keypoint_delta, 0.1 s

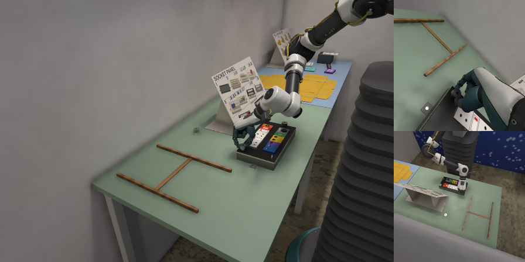R 156 534 843, 0 100 0, -93 0 36, 8, tips 9 30 124, 21 62 126, 7 44 69, -10 41 63, -21 41 56. Base. Camera 599, -2 48 87, 100 4 0

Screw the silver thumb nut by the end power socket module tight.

R500500500493499503508499497t510515495i498485494m500500499r500500500l500500500 B500500500
